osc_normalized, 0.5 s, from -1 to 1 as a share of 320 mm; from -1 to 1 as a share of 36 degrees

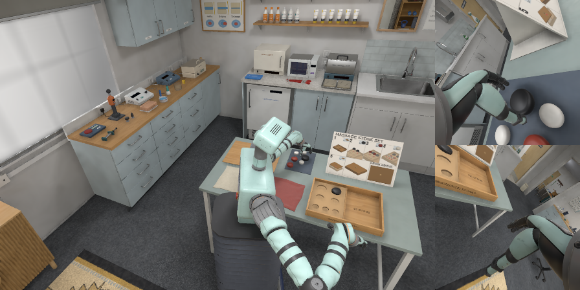R 453 -214 188, 0 0 -100, 94 35 0, 81, tips 13 -10 103, 18 89 104, 3 90 105. L 425 684 58, 0 0 -100, -92 -39 0, 69, tips 13 2 105, 18 -80 105, 3 -80 105. Base. Camera -28 -966 1296, -11 81 -57, 99 9 -6

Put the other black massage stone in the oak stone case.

[0.000, -0.001, 0.000, 0.000, 0.000, 0.000, -1.00, 0.000, 0.000, 0.000, 0.000, 0.000, 0.000, 0.000, 0.000, 0.000, -0.001, 0.000, -0.007, 0.000, 0.000, 0.000, -0.72, 0.000, 0.000, 0.000, 0.000, 0.000, 0.000, 0.000, 0.000, 0.000, 0.000, 0.000, 0.000]
